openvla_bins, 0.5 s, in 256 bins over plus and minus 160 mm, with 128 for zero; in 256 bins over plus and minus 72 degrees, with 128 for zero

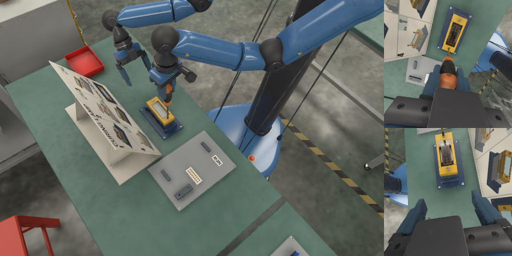R -208 -205 1094, 33 78 53, -76 55 -34, 92. L -84 -123 918, -6 49 87, 67 -63 40, 31. Base. Camera 1824, 5 -48 -88

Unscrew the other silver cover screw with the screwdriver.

128 128 128 128 128 128 249 127 128 128 130 104 83 1 128 128 128
